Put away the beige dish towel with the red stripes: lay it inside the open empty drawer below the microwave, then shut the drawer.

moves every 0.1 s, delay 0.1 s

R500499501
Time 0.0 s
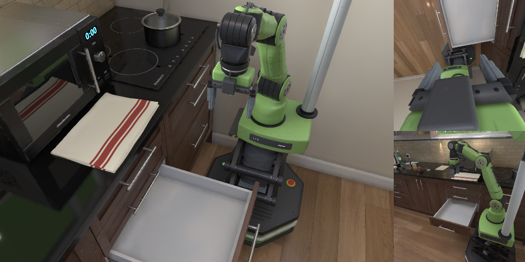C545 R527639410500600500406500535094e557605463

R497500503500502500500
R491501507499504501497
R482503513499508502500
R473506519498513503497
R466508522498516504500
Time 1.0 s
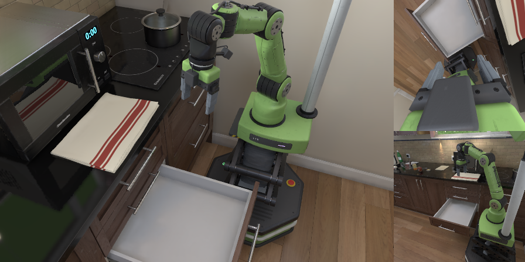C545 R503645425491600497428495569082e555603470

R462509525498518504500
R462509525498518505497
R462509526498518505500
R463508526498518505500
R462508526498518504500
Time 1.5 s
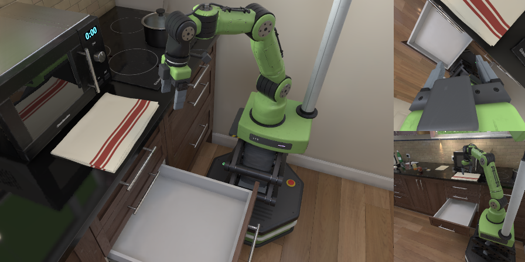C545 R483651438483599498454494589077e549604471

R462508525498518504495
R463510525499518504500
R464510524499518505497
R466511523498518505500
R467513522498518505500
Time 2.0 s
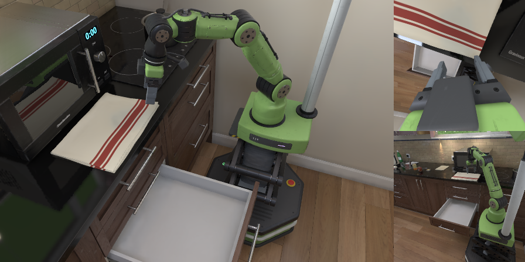C545 R463656450476597502485494599069e539609472

R467516521498518504500
R466520520498518504500
R467525519498517504500
R469528517498517505500
R475525513498514504500
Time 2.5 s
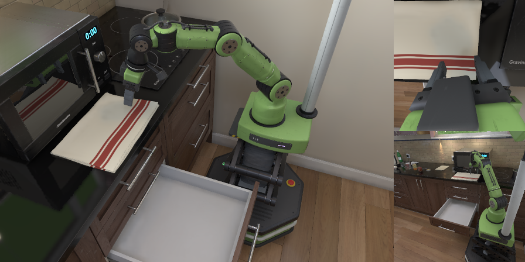C545 R446667460472596507518498598069e527617472

R483518508499510503500
R492509504500506502500
R498503502
hold
hold
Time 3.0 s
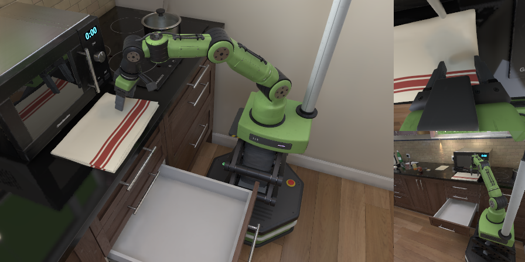C545 R439674463469595510531500595069e521623472

R501498500
hold
R501499500
R501501501
R501504501
R501505501
R501504500
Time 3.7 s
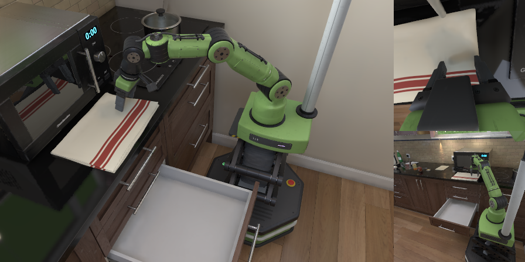C545 R439675463469595510530500595069e521623472

R501504500
R501504500
R501505501
R501505501
R501505501
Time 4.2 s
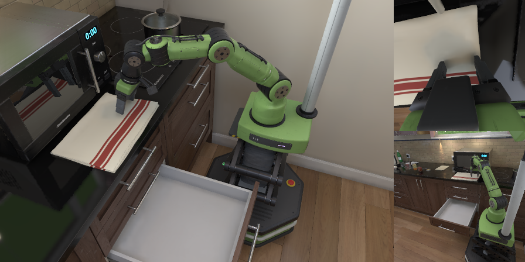C545 R439678463469595510530500595069e521623472

R501506501500500500497
R501499501
hold
R500499501500500500496
R501499501500500500509
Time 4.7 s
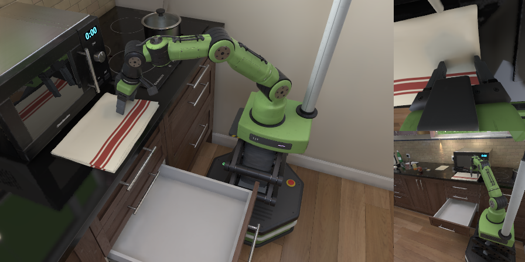C545 R439678463469594510530500595069e521623472

hold
hold
R501501501
hold
R501501501
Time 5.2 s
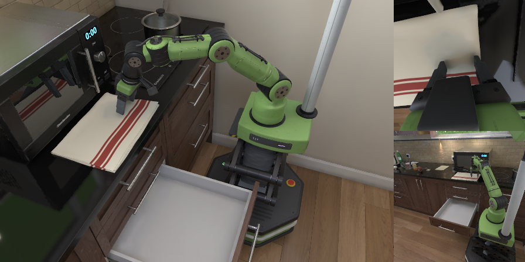C545 R440678463469594510530500595067e521623472

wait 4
R500502500500500500490
R500502499500500500490
R500502499500500500490
R500502499500499499490
R500502499500499499490
R500502499500500500490
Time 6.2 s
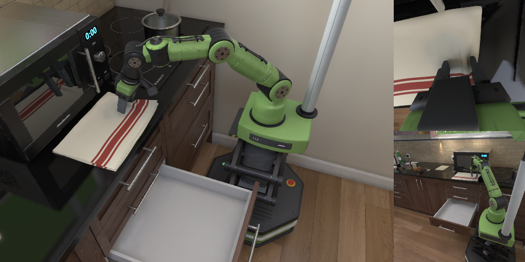C545 R439678463469595510530500595048e521623471

R500502499500500500490
R500502499500500500490
R500502499500500500490
R500502500500500500490
R500502500500500499490
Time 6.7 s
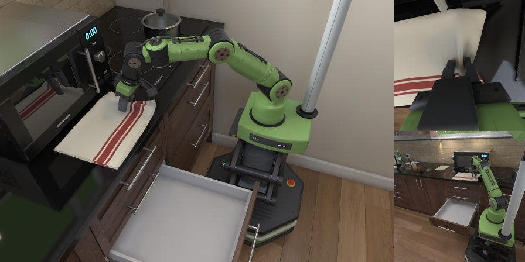C545 R439678462468594510530500595024e521624471

R500502499500500499490
R500502499500500500490
R500502499500500500493
R500502499500500500494
R499502499
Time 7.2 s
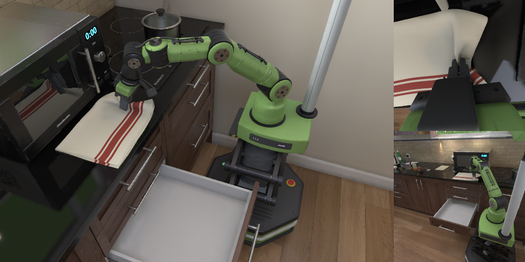C545 R439678462469595510530500595006e520624471

R499502498
R500501498
R503495496499500501500
R507487494498499502500
R512471489496499503500
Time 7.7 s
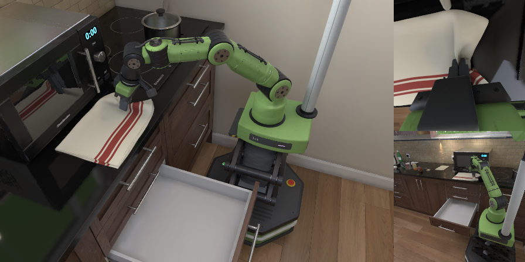C545 R439678460468594510530501595006e521624470

R518458486495499504500
R521451483495499505500
R522450481495499506500
R523452478495499506500
R525455474494498506500
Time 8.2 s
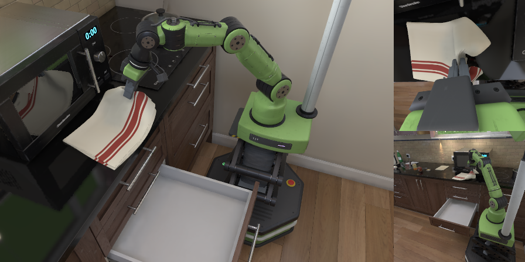C545 R448656452460592501528511595006e531614471

R527461467494498505500
R528468462493499504500
R529478456492499502500
R529487454491498499500
R529496451490498497500
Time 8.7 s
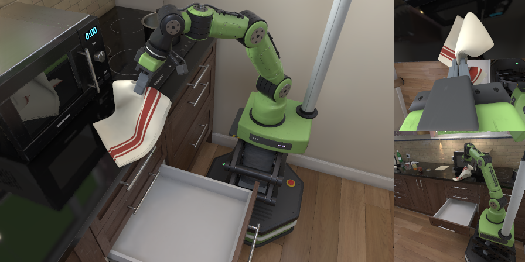C545 R463640432454588489524525594006e543608468

R528502450491498497500
R527507450491499497500
R526510450492499497500
R525511450492498497500
R526510449491498497500
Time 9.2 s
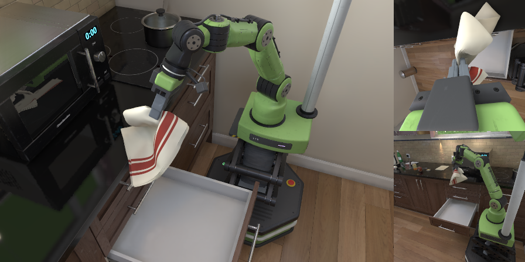C545 R477643406460588475524537590006e547608462

R525509451491499497500
R523509455492499498500
R518507465494498499500
R512504478496499499500
R506500491
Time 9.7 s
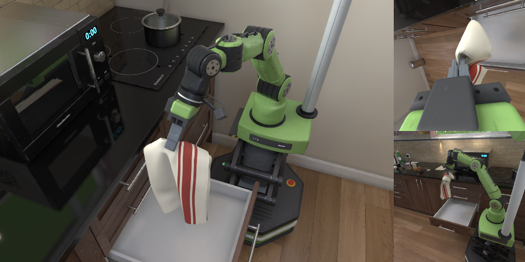C545 R488649384464585463523547585006e548612455

R502499497
hold
hold
hold
R500498502
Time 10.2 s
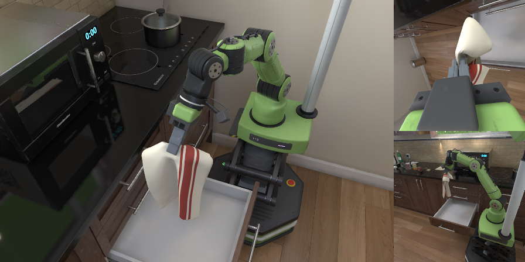C545 R489649382464585462524548585006e548613453

hold
R500497503
R500497503
hold
hold
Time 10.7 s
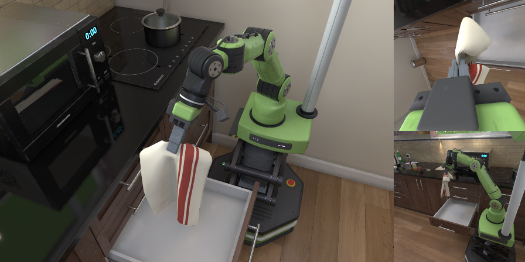C545 R489648382464585462524548585006e548612454

hold
hold
hold
hold
hold
